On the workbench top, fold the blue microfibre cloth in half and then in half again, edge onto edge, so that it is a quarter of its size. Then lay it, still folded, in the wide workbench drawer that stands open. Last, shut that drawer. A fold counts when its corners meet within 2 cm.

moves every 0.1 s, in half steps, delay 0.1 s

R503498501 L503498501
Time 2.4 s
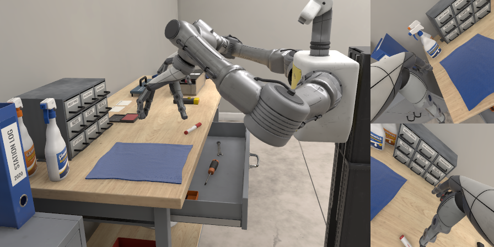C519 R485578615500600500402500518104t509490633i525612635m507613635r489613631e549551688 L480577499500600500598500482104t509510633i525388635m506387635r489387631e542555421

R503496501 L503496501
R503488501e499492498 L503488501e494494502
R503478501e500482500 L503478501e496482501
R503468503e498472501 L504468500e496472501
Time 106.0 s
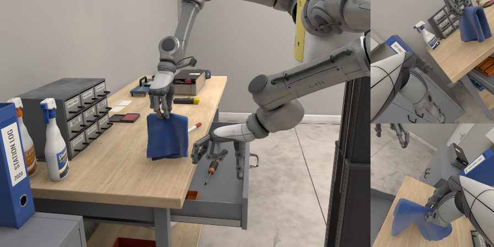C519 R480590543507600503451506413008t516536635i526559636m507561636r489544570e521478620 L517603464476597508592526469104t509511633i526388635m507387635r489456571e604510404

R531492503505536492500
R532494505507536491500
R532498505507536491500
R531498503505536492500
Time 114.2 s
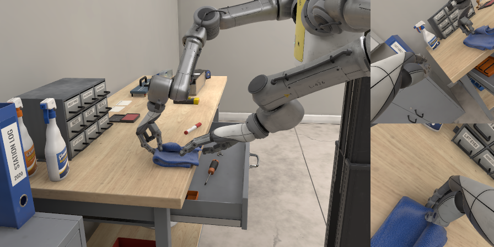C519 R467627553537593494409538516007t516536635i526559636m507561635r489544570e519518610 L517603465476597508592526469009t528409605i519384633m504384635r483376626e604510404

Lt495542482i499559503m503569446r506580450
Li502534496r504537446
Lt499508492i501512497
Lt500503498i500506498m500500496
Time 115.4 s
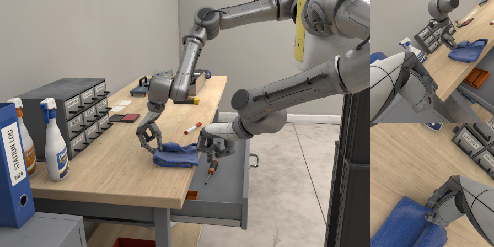C519 R467627553537593494409538516007t516536635i526559636m507561635r489544570e519518610 L510606485474594521577534446000t522452587i519450634m507453580r489457571e590520405

L478508585507538508500
L478508585509538507500
L478508585509536507500
L478508585507536508500
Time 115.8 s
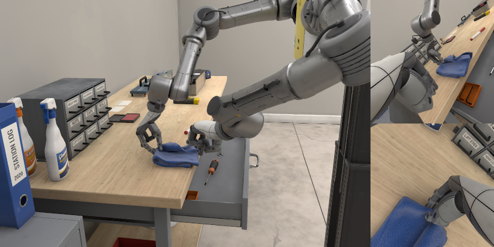C519 R467627553537593494409538516007t516536635i526559636m507561635r489544570e519518610 L505609504475591533558541430000t522452587i519450634m507453580r489457571e568522410

L476508586507536506500
L473512587506530504500e384506556
L467516589504522505500e393516561
L463520589503512503500e412534563
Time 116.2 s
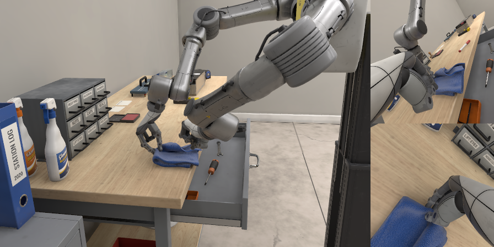C519 R467627553537593494409538516007t516536635i526559636m507561635r489544570e519518610 L498612522479588542540547421000t522452587i519450634m507453580r489457571e545525420

L461524585500506500500e429542561
L464534580e443552560
L466542570e455556557
L481546547e473552547
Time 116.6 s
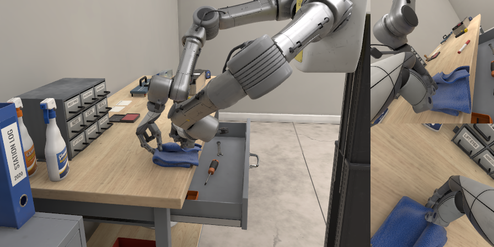C519 R467627553537593494409538516007t516536635i526559636m507561635r489544570e519518610 L490619539481588543537547420000t522452587i519450634m507453580r489457571e533535433

L494544524e490542529
L503538507e498534518
L504530505e502528512
L509516512e500520511
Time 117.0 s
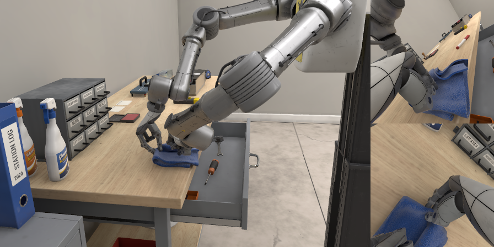C519 R467627553537593494409538516007t516536635i526559636m507561635r489544570e519518610 L489628542480588542537547420000t522452587i519450634m507453580r489457571e532542437

L513504523e500518511
L518498532i500498501e500522513
L521498539
L524498542
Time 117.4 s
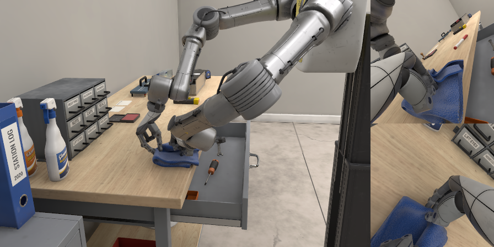C519 R467627553537593494409538516007t516536635i526559636m507561635r489544570e519518610 L491629548480588542538547420000t522452587i519449634m507453580r489457571e533547439

L522498543
L521498544
L519498546
L517498547i499500500
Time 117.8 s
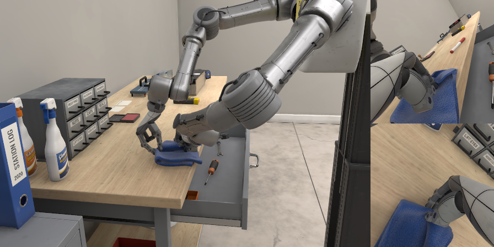C519 R467627553537593494409538515007t516536635i526559636m507561635r489544570e519518610 L495628557480588542538547420000t523452587i519448635m507453580r489457571e534554442

L515498546
L513498546
L513496546
L511496547
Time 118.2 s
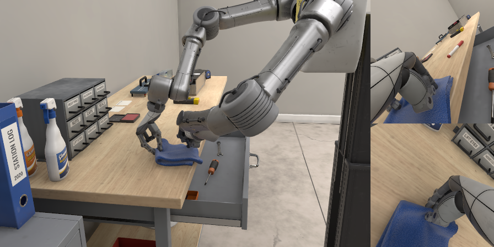C519 R467627553537593494409538515007t516536635i526559636m507561635r489544570e519518610 L498628566480588542538547420000t523452587i519448635m507453580r489457571e534560448

L510494545
L515484539
L518474532e507520514
L523466521e510514505
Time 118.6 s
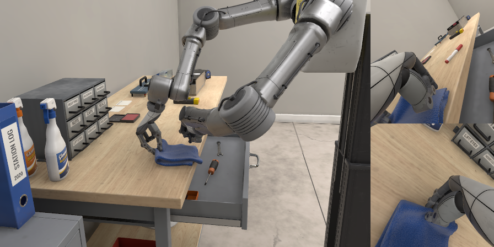C519 R467627553537593494409538515007t516536635i526559636m507561635r489544570e519518610 L500625575480589542538546420000t523452587i519448635m507453580r489457571e535565452

L524462512e507504497
L522462509e502498495
L522468507e500498496
L514480503e499498498
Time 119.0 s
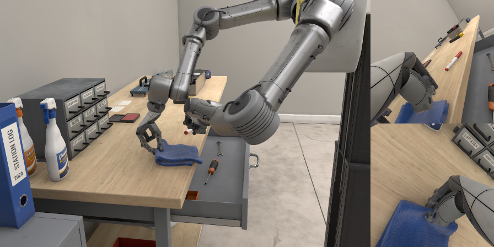C519 R467627553537593494409538515007t516536635i526559636m507561635r489544570e519518610 L504618576480588542538547420000t523452587i519448635m507453580r489457571e537566451

Le496496501
hold
hold
L505492485
L508484463
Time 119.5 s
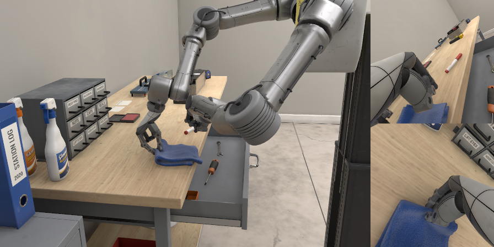C519 R467627553537593494409538515007t516536635i526559636m507561635r489544570e519518610 L505617575480588542538547420000t523452587i519448635m507453580r489457571e537565450

L510478436
L510474419
L507478410
L504484409
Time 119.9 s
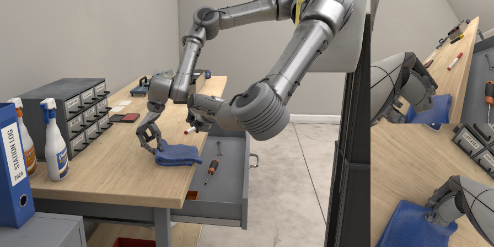C519 R467627553537593494409538515007t516536635i526559636m507561635r489544570e519518610 L506612559480588542538547420000t523452587i519448635m507453580r489457571e541554436

L500490408
L498494409
L495496408
L497498405500500500500
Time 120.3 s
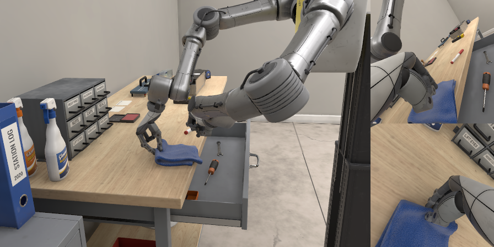C519 R467627553537593494409538515007t516536635i526559636m507561635r489544570e519518610 L506611542480588542538547420000t523452587i519448635m507453580r489457571e545538424

L497498405
L495498408
L495498408
L496498410
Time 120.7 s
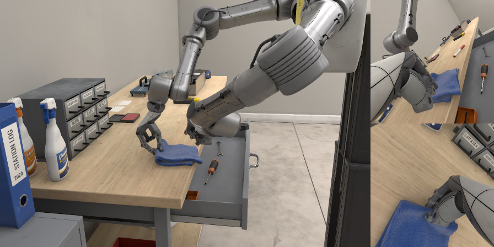C519 R467627553537593494409538515007t516536635i526559636m507561635r489544570e519518610 L504611519479588543538547420000t523452587i519448635m507453580r489457571e550522418

L497496424
L498498439
L501498457
L500498472
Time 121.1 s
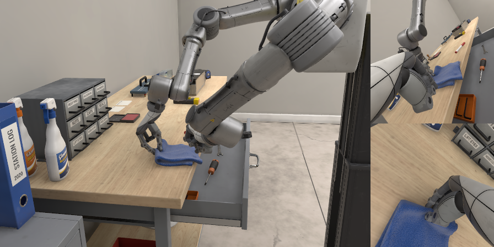C519 R467627553537593494409538515007t516536635i526559636m507561635r489544570e519518610 L504610506480588543538547420000t523452587i519448635m507453580r489457571e553514415

L501498485
hold
hold
hold
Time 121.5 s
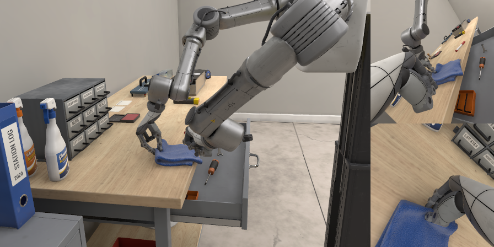C519 R467627553537593494409538515007t516536635i526559636m507561635r489544570e519518610 L503610503480588542538547420000t523452587i519448635m507453580r489457571e553513415

hold
hold
L503498503
hold
L503498503
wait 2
Ri500499500m500499500
Rt499497500i501506501m500506501
Rt497485500i501520501m500519501r500500501
Rt496477499i500525500m500524500
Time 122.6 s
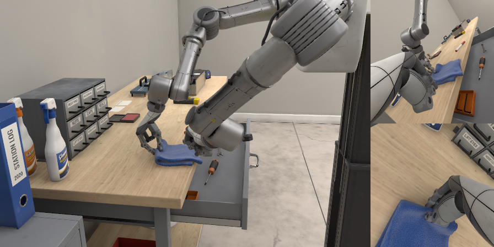C519 R467627553537593494409538516012t516535635i526562636m507564636r489544570e519518610 L503610503480588542538547420000t523452587i519448635m507453580r489457571e553513415

Rt497479499i499518499m500519499
Rt498488499i499514499m500513499
hold
hold
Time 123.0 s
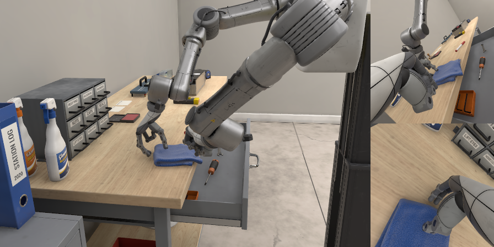C519 R467627553537593494409538516058t512513634i526587636m507588636r489544571e519518610 L503610503480588542538547420000t523452587i519448635m507453580r489457571e553513415

hold
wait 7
R503496501
R503486501
R504474500
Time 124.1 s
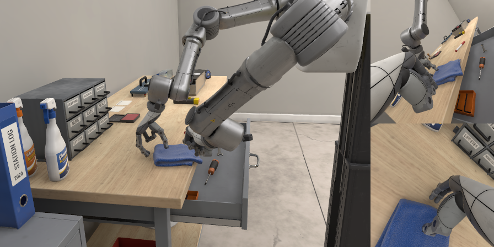C519 R467626553537593494409538516061t512512634i526590636m507590636r489544571e519518610 L503610503480588542538547420000t523452587i519448635m507453580r489457571e553513415

R510460503501500502500
R520454501500500504500
R548458497501500508500e495448515 L503498503
R578470497503500514500e496454518
